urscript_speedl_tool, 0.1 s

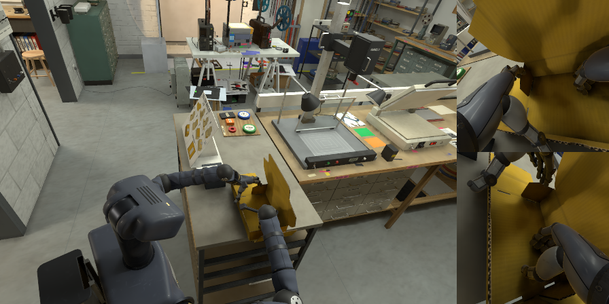R 232 982 703, 0 100 0, 34 0 94, 45, tips 16 17 124, 21 76 125, 4 77 125, -12 76 122, -28 79 110. L 169 938 822, 20 97 -12, -76 7 -65, 96, tips 15 37 106, 21 -130 107, 4 -131 108, -12 -131 105, -30 -124 85. Base. Camera 1860, 5 63 77, 100 -8 0

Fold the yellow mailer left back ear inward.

speedl(in_tool([0.000, 0.000, 0.000, 0.00, 0.00, 0.00]), a=5) # right
rq_move(132) # right
set_thumb([0.000, 0.000, 0.000]) # right
set_index([0.000, 0.000, 0.000]) # right
set_middle([0.000, 0.000, 0.000]) # right
set_ring([0.000, 0.000, 0.000]) # right
set_little([0.000, 0.000, 0.000]) # right
speedl(in_tool([0.008, 0.001, 0.000, 0.01, -0.04, -0.22]), a=5) # left
rq_move(0) # left
set_thumb([0.000, 0.000, 0.000]) # left
set_index([0.000, 0.000, 0.000]) # left
set_middle([0.000, 0.009, 0.001]) # left
set_ring([0.000, 0.000, 0.000]) # left
set_little([0.000, 0.000, 0.000]) # left
set_base([0.000, 0.000, 0.00])
